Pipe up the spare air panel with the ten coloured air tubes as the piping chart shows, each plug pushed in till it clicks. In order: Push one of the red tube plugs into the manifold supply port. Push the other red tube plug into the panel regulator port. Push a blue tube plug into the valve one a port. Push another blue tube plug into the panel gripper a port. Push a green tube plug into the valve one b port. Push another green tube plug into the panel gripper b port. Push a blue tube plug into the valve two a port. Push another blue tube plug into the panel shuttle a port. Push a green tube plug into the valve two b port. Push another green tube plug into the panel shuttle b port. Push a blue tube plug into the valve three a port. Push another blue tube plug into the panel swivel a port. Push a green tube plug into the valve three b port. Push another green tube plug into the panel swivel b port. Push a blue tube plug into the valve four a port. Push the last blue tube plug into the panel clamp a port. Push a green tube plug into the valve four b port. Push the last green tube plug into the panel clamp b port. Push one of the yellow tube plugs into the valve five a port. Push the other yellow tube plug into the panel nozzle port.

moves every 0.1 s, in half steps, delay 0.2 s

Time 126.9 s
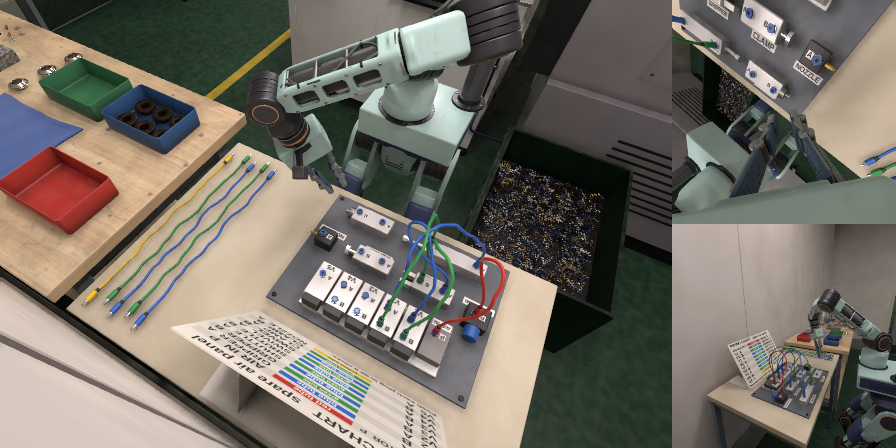C555 R500668396542589517413545479022e553574384

R447508529531522513500e471550471
R447510529528522513500e468552474
R447512529528522513500e463554477
R445514530529522512500e457556479
R444516531529522511500e453560481
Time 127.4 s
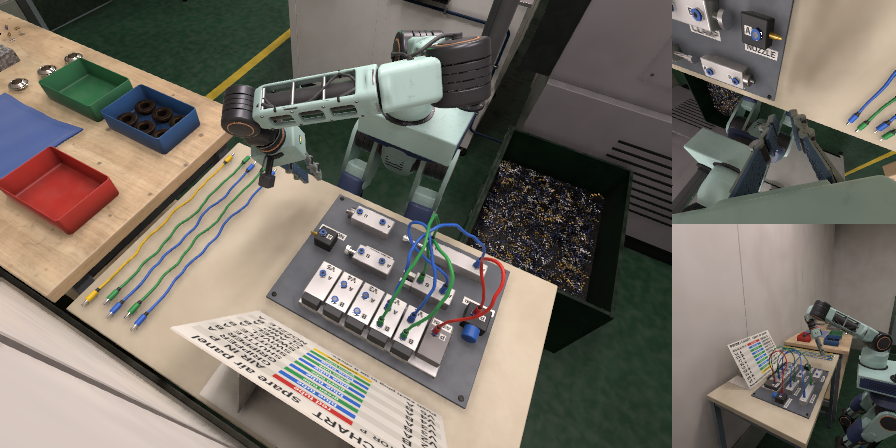C555 R485671405537587533407536509022e544588377

R442518532528522513500e449560486
R442520532528522513500e450562490
R440522533529522514500
R441524530528520513500
R445528532528520513500
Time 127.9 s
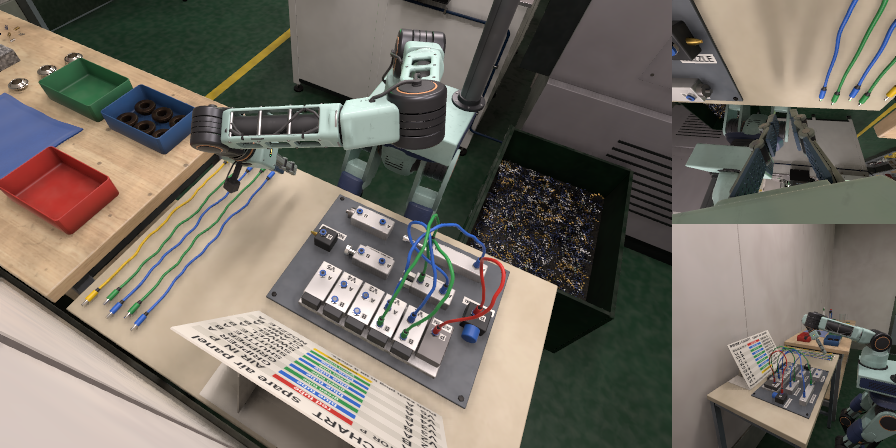C555 R468676415537578550410517539022e530605374

R450534534527520511500e445568508
R469540528518514509500
R485542520511506505500
R496526512504502502500
hold
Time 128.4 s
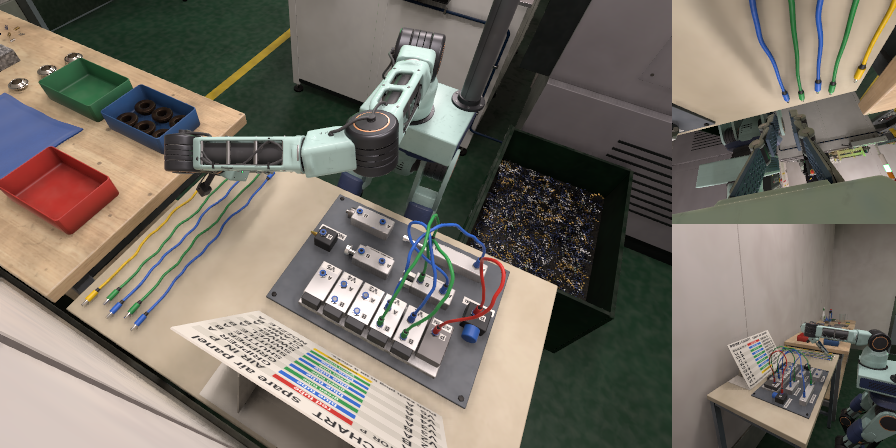C555 R457684422539570559416501554022e518619375

hold
hold
R504518507497494502500
R510536515495490503500
R510538515497492502500e525518490
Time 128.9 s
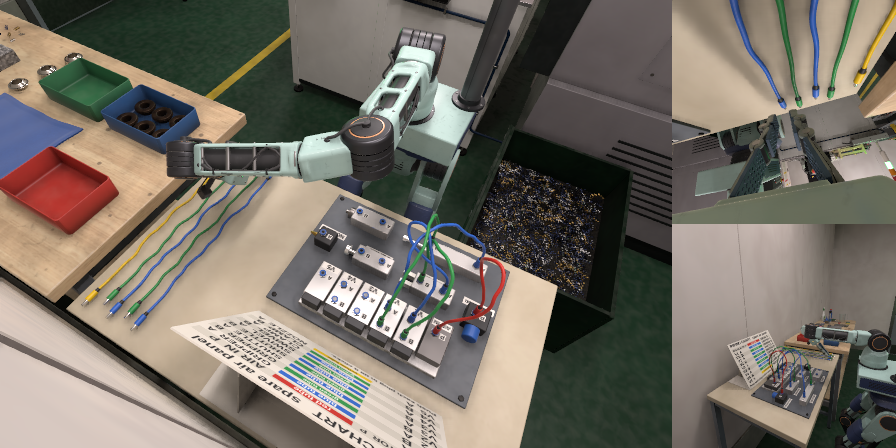C555 R457686423538570560416500554022e518620375

R507530510499496503500
R503518505
R501506502
hold
R500500500500500500478
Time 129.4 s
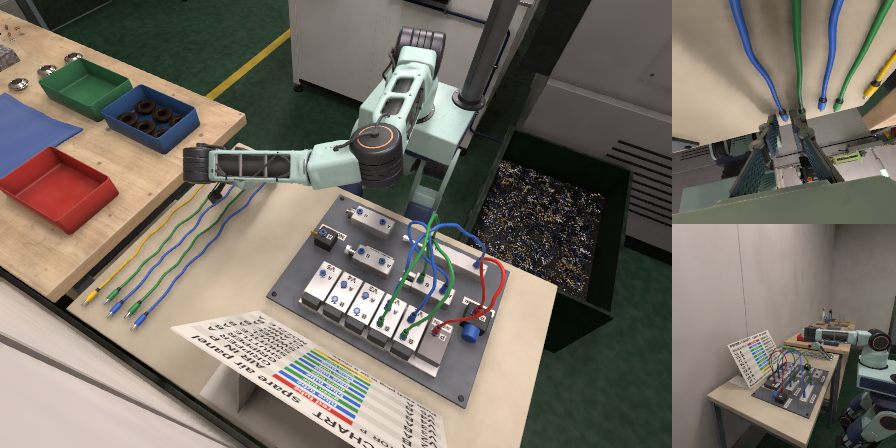C555 R459694426534572560413500550022e522623374

R500500500
hold
hold
hold
hold
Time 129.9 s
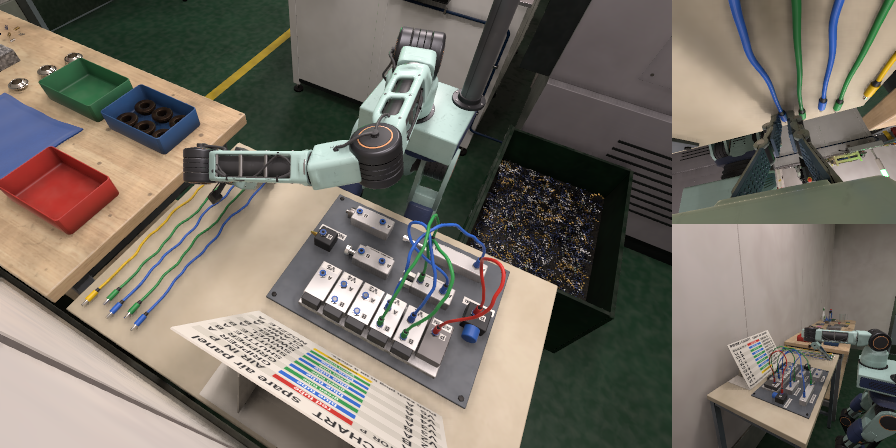C555 R459694426534572560413500550011e522623374

hold
hold
R500474500496500501500
R500444500492500503500
R501420504485500510500e522432500
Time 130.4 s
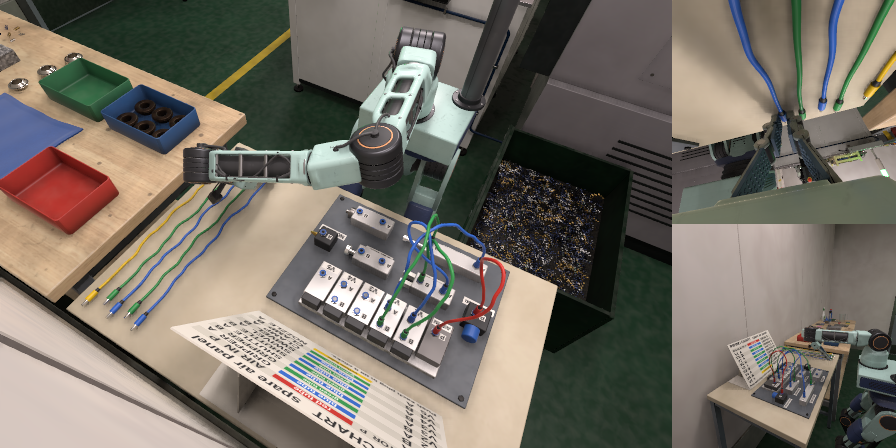C555 R459692426534573560413500550011e522621374

R501406509477500513500e527418504
R506398508474500515500e531406510
R503396505474500515500e533402516
R502400499476500514500e527410523
R498398494475500512500e523416528
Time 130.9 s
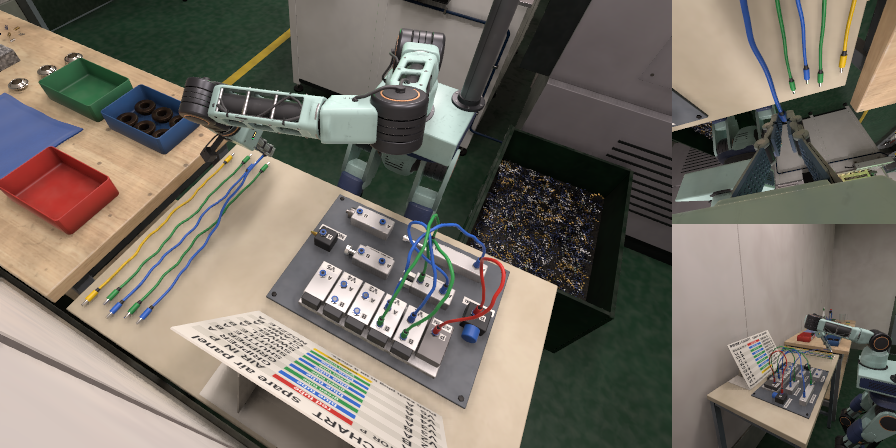C555 R459664427522589540413499549011e529598376

R495398489475500512500e521422532
R490398485476500514500e519424535
R485402478477500513500e515432536
R484408472476500511500e512442535
R483408471476500511500e509446538
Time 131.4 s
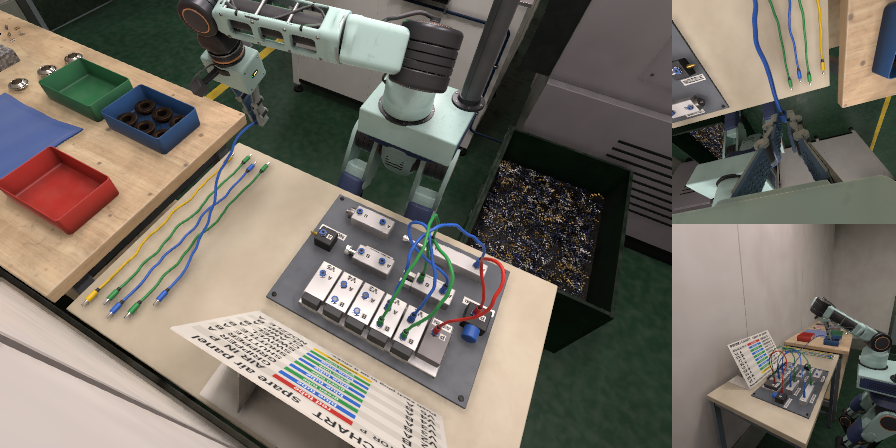C555 R457639424511597521413500549011e535577384

R484406472477500513500e509448538
R483404471477500513500e507450539
R483406471476500511500e506452542
R486422476480500509500e510448551
R490440482484500508500e514452549
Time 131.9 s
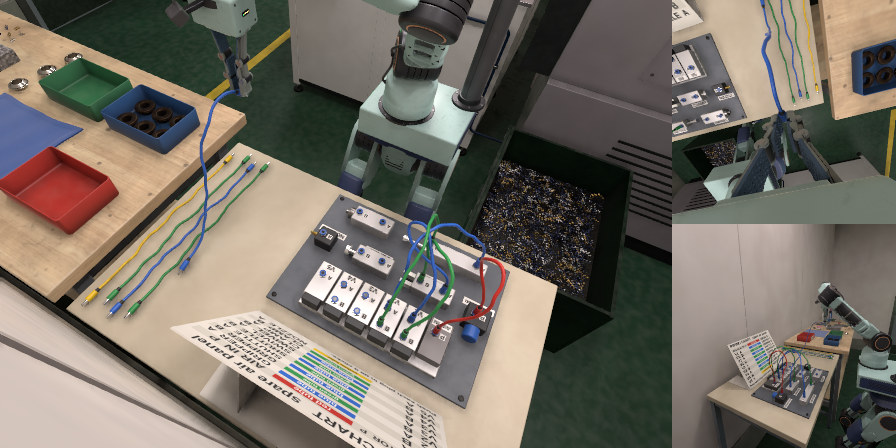C555 R453614415500600500413500549011e537563394

R493468490492500506500
R497490495497500502500
hold
hold
hold
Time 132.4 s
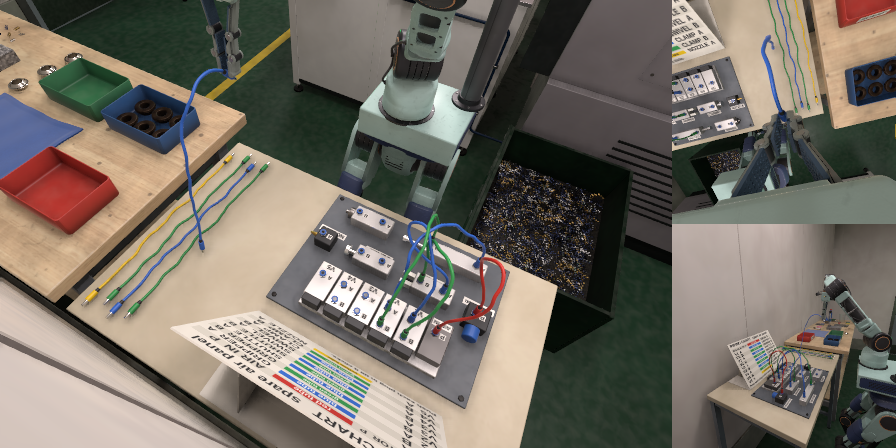C555 R451605413496600493413500549011e539557401

R527514501494492499500
R556528501488482501500
R582534503484476501500e577484513
R593540502482474498500e578488515
R598548499481470496500e577488521
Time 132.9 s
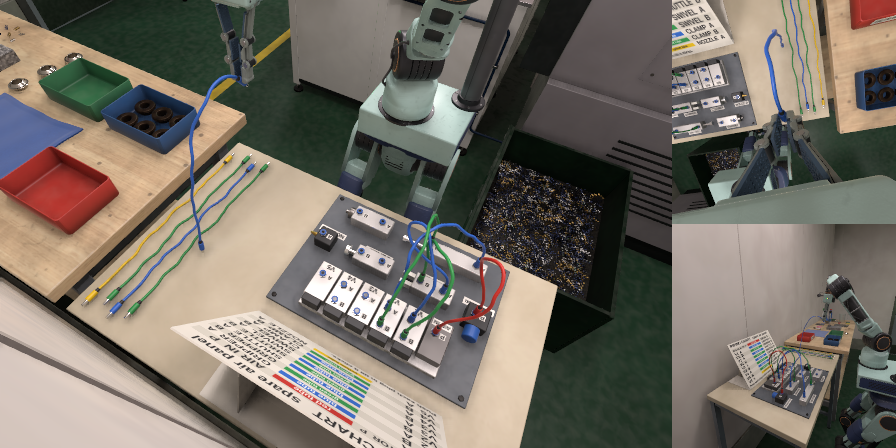C555 R461610413496599484408503539011e550554403

R595550494481470496500e569490521
R591552482481470496500e563496518
R584556467482468498500e554500516
R576558451482468498500e546500515
R567558438482470498500e534500515
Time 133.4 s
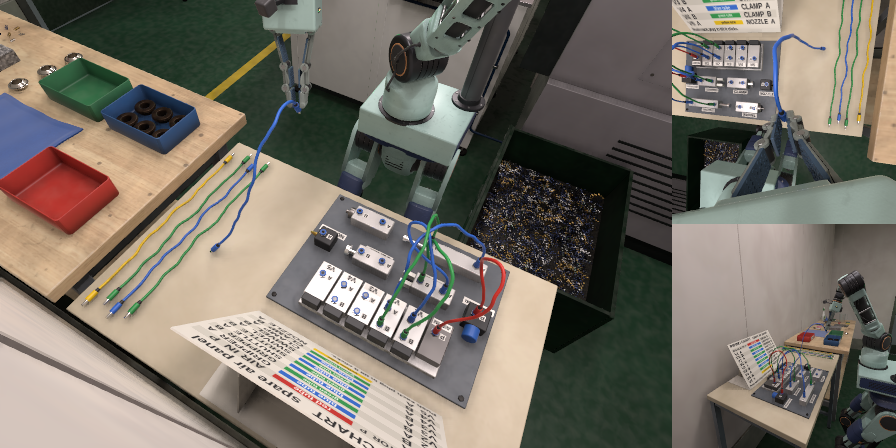C555 R487624408504594466401509511011e569553408

R555558427482472498500e522498514
R547558420482474498500e507494514
R537556415482474498500e493488512
R532554411481474501500e481486511
R528552409481474501500e467488505
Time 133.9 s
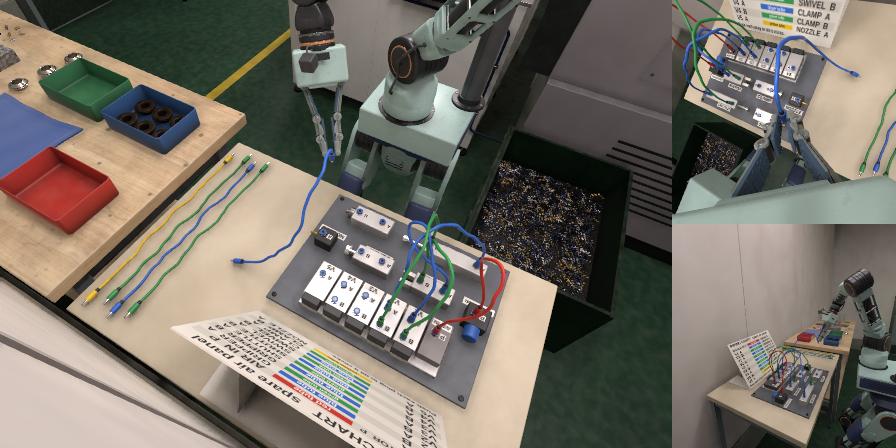C555 R503642385519586453403510479011e573551411

R525548411480476499500e458494495
R519546410480474499500e450506476
R515548408480474499500e449522457
R513550402479474502500e454536442
R514548406481476501500e461544439
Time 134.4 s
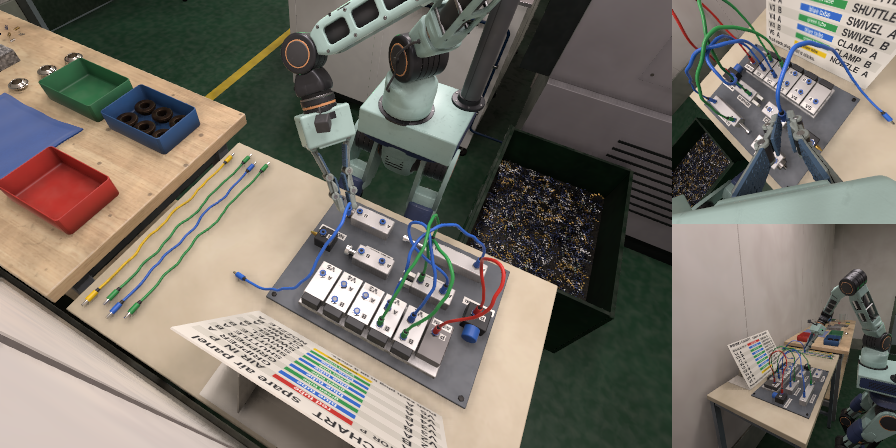C555 R509654363532578446410506457011e561552406

R518546413483480500500e474546443
R524546421487484499500e486544451
R529542435491492501500e503536464
R526542446
R516536467
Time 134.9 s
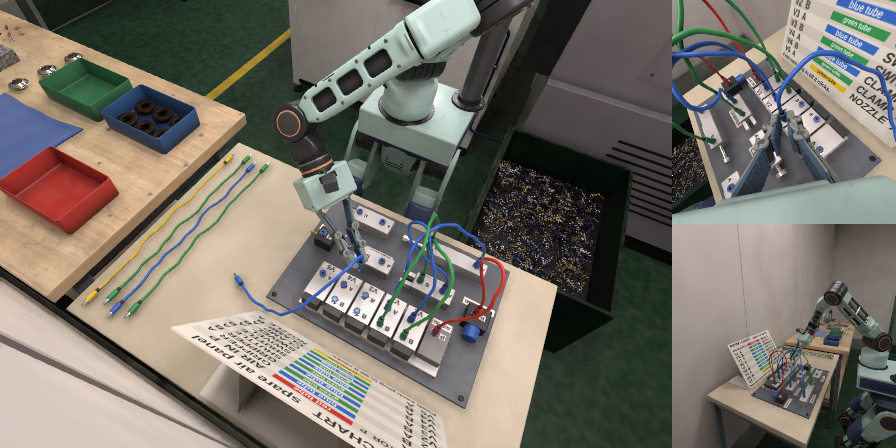C555 R515667341542571443419500441011e556564392

R505528487
R501516497
hold
hold
hold
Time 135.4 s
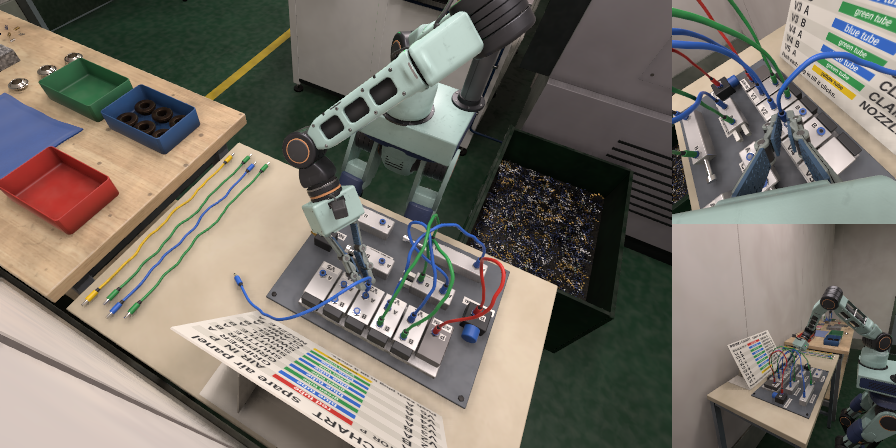C555 R518673336541571442419499442011e557568389

R497508499498500497500
R496516501494500494500
R496522501494500494500
R498522501
R501524502
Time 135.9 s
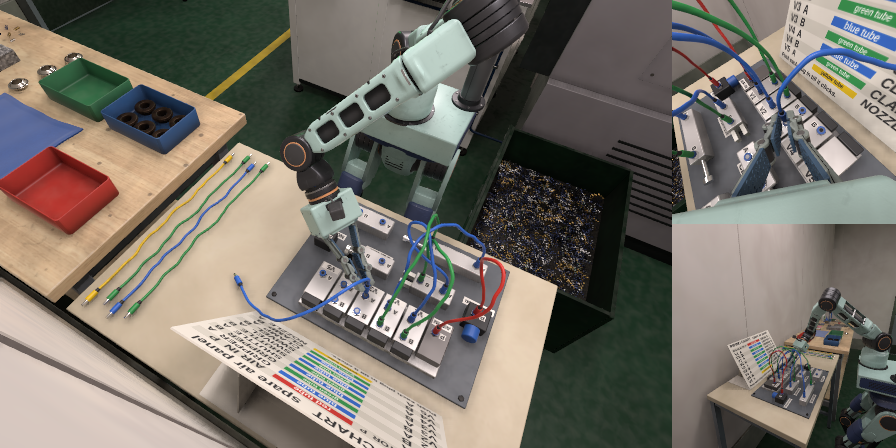C555 R517676336543568440419500442011e553570387

R499526503
R499528503e500522486
R499532503
R500530500
R499520503
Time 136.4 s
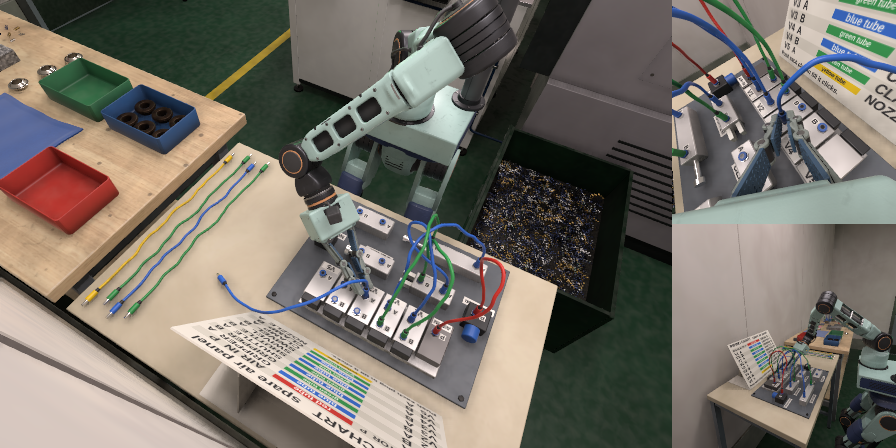C555 R517680336544566439419500442011e551574384

R499510503
R499500503
R499496503
hold
hold
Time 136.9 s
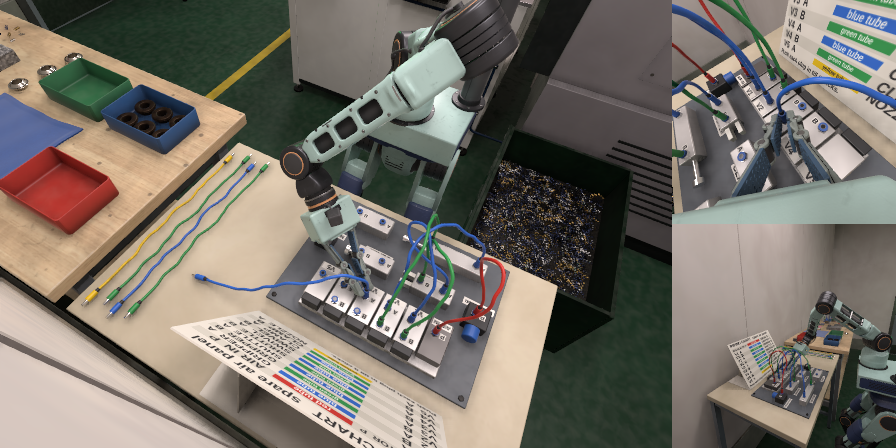C555 R517680336543567440419500442011e552573385

hold
hold
R498498504500500500515
R498498504500500500511
hold
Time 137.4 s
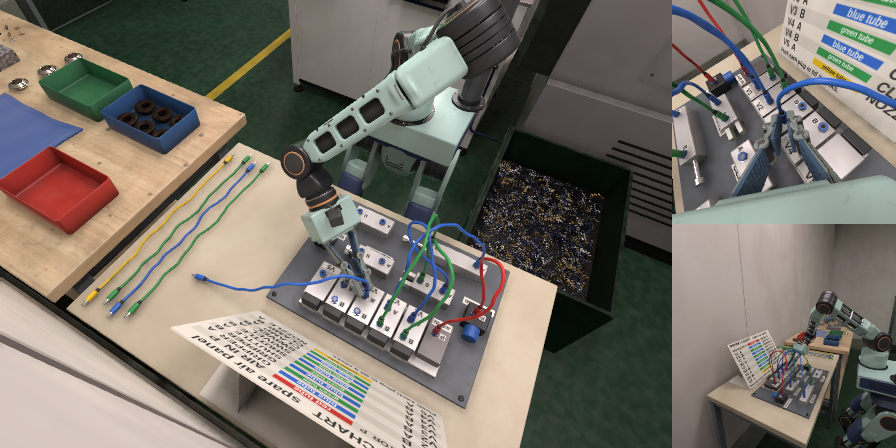C555 R517680336543567440419500442014e552573385

hold
hold
hold
R489482512
R475462527501500502500
R460454537506496508500e499474520
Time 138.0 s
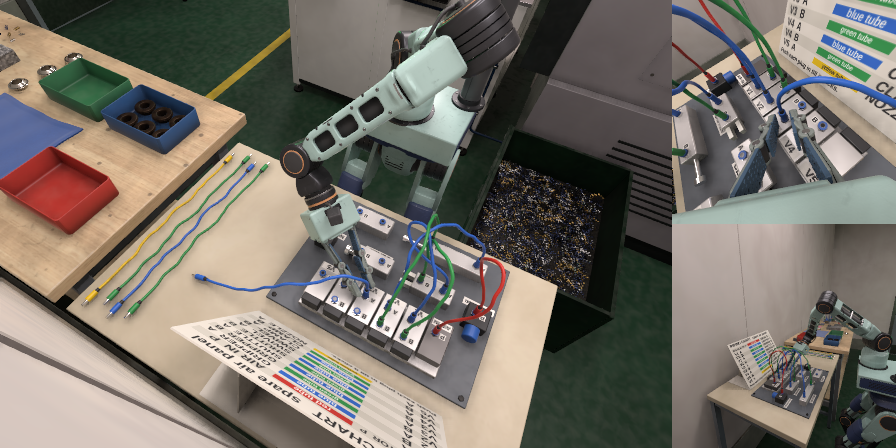C555 R516678338543568440419500442022e552572386

R451460538513492515500e507478517
R447470529519490521500e511484512
R445476522520490523500e516494506
R446480520520488525500e520500501
R447482519521488527500e519504497
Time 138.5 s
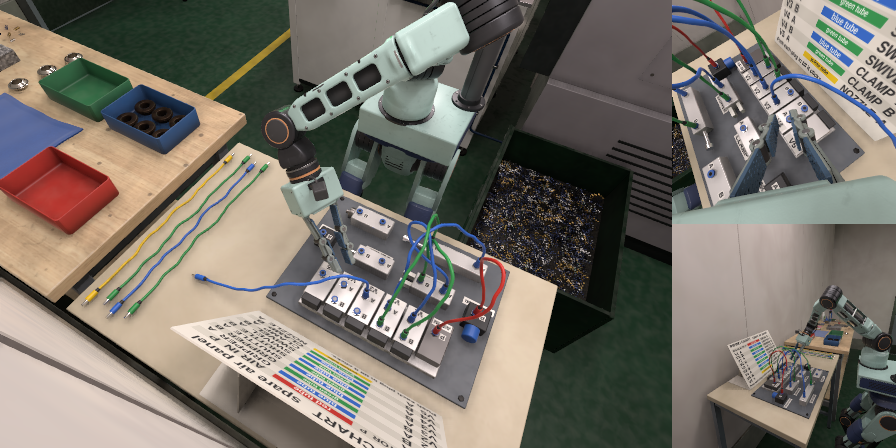C555 R503668346536580451423496437022e553567390

R445484515522490526500e517508493
R442486515522490526500e515514490
R444490516520488525500e513520487
R442494517521488527500
R442496517521490527500
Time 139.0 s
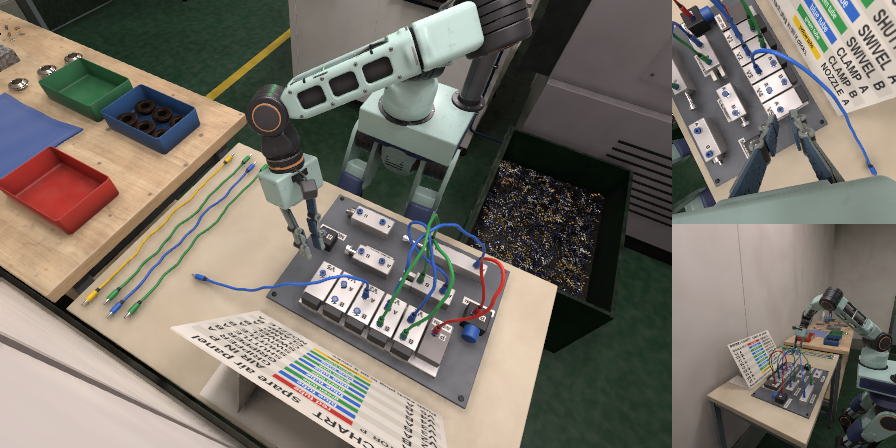C555 R487664352517595473433491426022e557570388

R440498519521490527500
R441500520520490525500e507532478
R443502519520490525500e506534477
R451502516517490522500e505528482
R463502513513492515500e504522488
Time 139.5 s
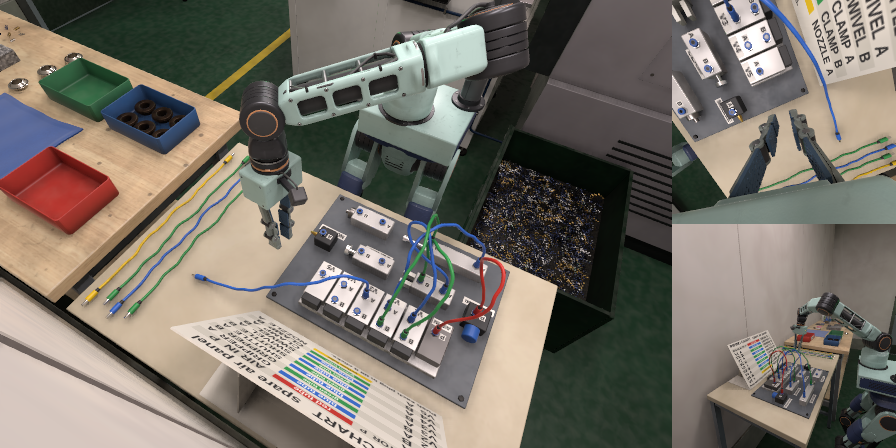C555 R472664357497600491442491419022e559577383

R480502509507496510500
R494500502
hold
R500500500
R497502499501500502500
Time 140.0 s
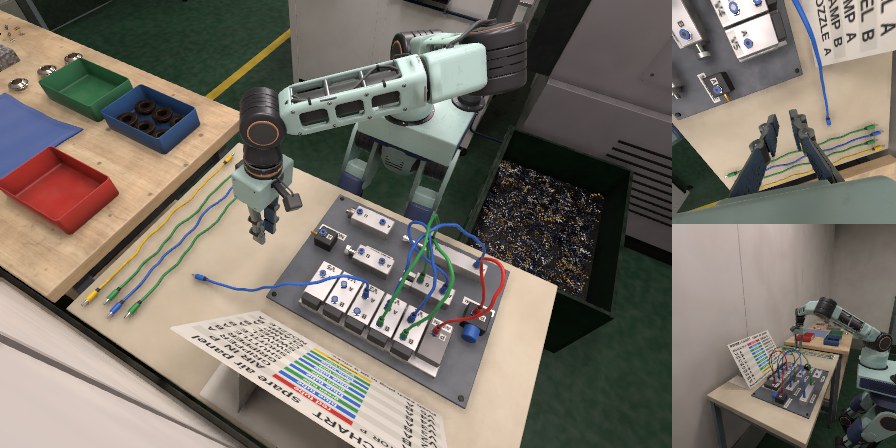C555 R467665358490599497445492417022e560580381

R480508492506498506500
R457518483512494514500
R434528474516490520500
R419532470520488525500e474572465
R412536466521486527500e467582465
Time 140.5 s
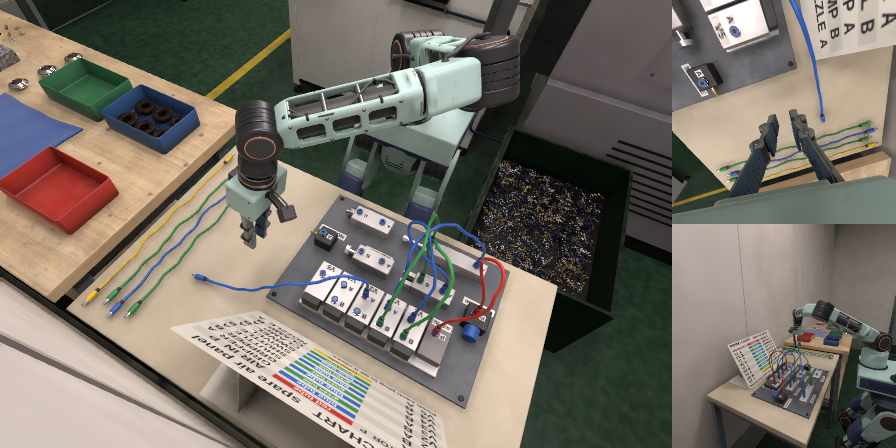C555 R459668355480598504450494414022e557587377

R409538465520486525500e462580472
R411540468517488525500e457578479
R423542475515490522500
R448546487507494514500
R472542495502496506500
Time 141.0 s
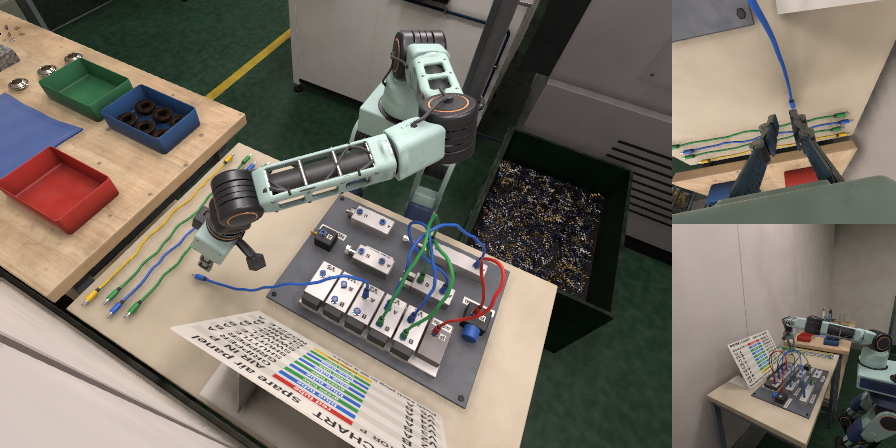C555 R436679347459589519460501408022e545608370

R488526501499498503500
hold
hold
hold
R497518499498502501500
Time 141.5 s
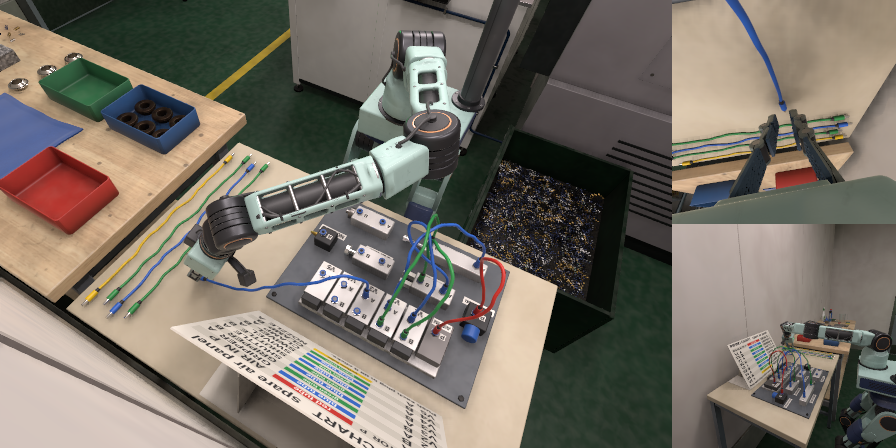C555 R432685347456588519461501408022e543612370

R493534500
R491538501500502500500e491530497
R494528502e493524497
R498518501
hold
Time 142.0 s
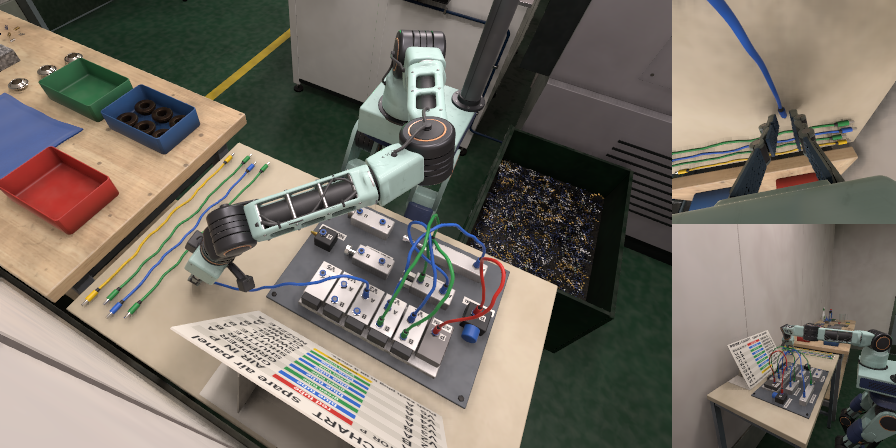C555 R430692347456588519460500408022e541616369

hold
R500500500500500500478
hold
hold
hold
